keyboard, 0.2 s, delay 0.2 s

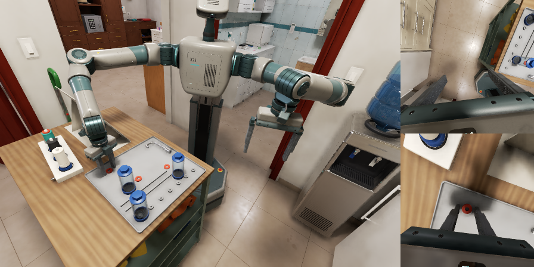R -397 708 615, 0 100 0, 45 0 89, 45. L 268 429 488, 0 100 0, -97 0 24, 128. Base. Camera 727, 5 60 80, 100 -8 0

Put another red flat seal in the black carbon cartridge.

-
